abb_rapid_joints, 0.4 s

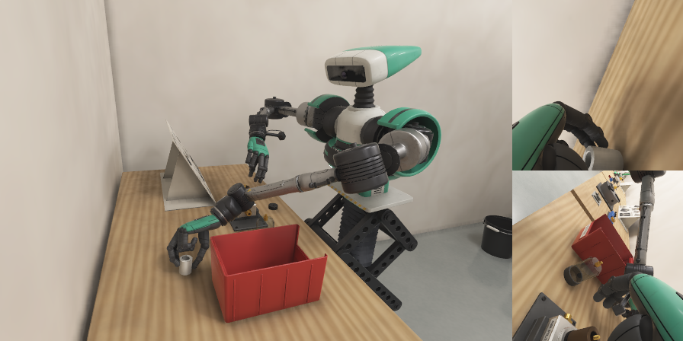R joints 98 73 -93 135 95 -39 -33, 389 -82 152, 33 14 -93, 4 99 16, 77, tips 15 1 125, 24 92 125, 6 93 125, -10 40 64, -22 39 59. L joints 97 31 -117 86 26 -59 69, 660 171 27, 32 43 -84, -94 23 -24, 26, tips 16 -24 124, 23 -64 125, 6 -66 124, -10 -40 62, -21 -39 56. Torso joints 259. Base. Camera 719 833 511, -32 -89 -33, -94 33 4
T_ROB_R: MoveAbsJ [97.9,72.5,-93.0,135.2,95.5,-39.3,-32.9], vmax, fine, tool0;
T_ROB_R: g_MoveTo 76.9;
T_ROB_R: Set_thumb [15.2,0.9,124.5];
T_ROB_R: Set_index [23.7,92.5,125.4];
T_ROB_R: Set_middle [5.9,93.0,125.2];
T_ROB_R: Set_ring [-9.6,39.6,64.3];
T_ROB_R: Set_little [-21.5,39.3,59.3];
T_ROB_L: MoveAbsJ [97.3,30.6,-117.2,86.1,25.9,-59.0,69.5], vmax, fine, tool0;
T_ROB_L: g_MoveTo 26.3;
T_ROB_L: Set_thumb [15.6,-23.8,123.8];
T_ROB_L: Set_index [23.4,-64.2,124.7];
T_ROB_L: Set_middle [6.1,-66.1,124.4];
T_ROB_L: Set_ring [-9.5,-40.0,62.2];
T_ROB_L: Set_little [-20.8,-39.2,55.9];
Set_torso [258.8];
Set_base [0.0,0.0,0.0];

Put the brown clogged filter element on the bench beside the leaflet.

T_ROB_R: MoveAbsJ [98.1,72.2,-92.1,135.0,93.1,-37.5,-31.1], vmax, fine, tool0;
T_ROB_R: g_MoveTo 76.7;
T_ROB_R: Set_thumb [15.3,0.6,124.5];
T_ROB_R: Set_index [23.7,92.7,125.4];
T_ROB_R: Set_middle [5.8,93.6,125.2];
T_ROB_R: Set_ring [-9.6,40.6,66.2];
T_ROB_R: Set_little [-21.2,39.3,58.9];
T_ROB_L: MoveAbsJ [97.2,30.6,-117.3,86.0,25.9,-58.9,69.5], vmax, fine, tool0;
T_ROB_L: g_MoveTo 11.3;
T_ROB_L: Set_thumb [16.6,-40.6,119.7];
T_ROB_L: Set_index [22.4,-57.6,122.7];
T_ROB_L: Set_middle [5.5,-57.4,121.8];
T_ROB_L: Set_ring [-9.5,-40.5,57.9];
T_ROB_L: Set_little [-20.6,-39.5,53.2];
Set_base [-0.1,0.0,0.0];
